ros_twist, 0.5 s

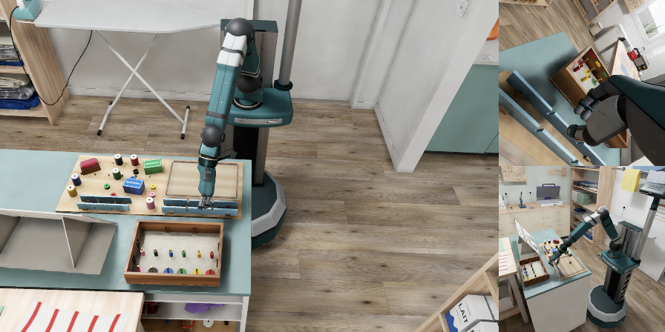R 601 -169 82, -1 -20 -98, 100 -5 0, 20, tips 15 29 124, 21 65 126, 4 65 125. Base. Camera 1406 -104 1133, -68 7 -73, 4 100 6

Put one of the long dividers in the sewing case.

twist: {linear: {x: 0.003, y: -0.009, z: -0.074}, angular: {x: 0.00, y: 0.00, z: 0.00}}
gripper: {position: 0.025}
thumb: {thumb_x: 0.000, thumb_y: -0.004, thumb_z: 0.000}
index: {index_x: 0.000, index_y: 0.005, index_z: 0.000}
middle: {middle_x: 0.000, middle_y: 0.003, middle_z: -0.001}
cmd_vel: {linear: {x: 0.000, y: 0.000}, angular: {z: 0.000}}
